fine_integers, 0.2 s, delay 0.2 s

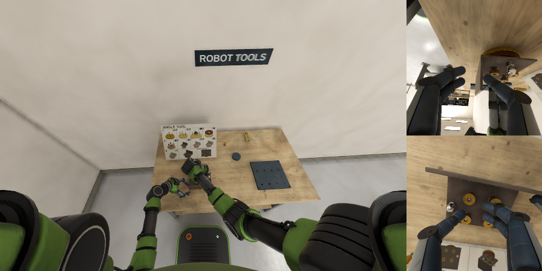R 461 10 102, 0 1 -100, -36 93 1, 30, tips 0 -24 145, 12 23 147, -12 23 147. L 382 105 104, 4 -67 -74, 100 5 0, 32, tips 0 25 145, 12 -24 147, -12 -24 147. Base. Head 0 52. Camera 108 1 1014, 62 0 -78, 0 -100 0
46135,1019,10152,-5668,30892,93,2991,0,-2380,14498,1151,2338,14666,-1152,2304,14670,38248,10473,10414,17381,18340,-6678,3226,0,2539,14542,1151,-2394,14674,-1152,-2399,14684,0,0,0,8,9009

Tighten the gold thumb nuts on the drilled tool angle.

44857,-371,9559,-915,31397,-9,2990,0,-2387,14494,1151,2289,14661,-1152,2273,14669,38252,10478,10426,17383,18338,-6672,3149,0,2437,14544,1151,-2365,14664,-1152,-2366,14677,1,3,0,-6,9005
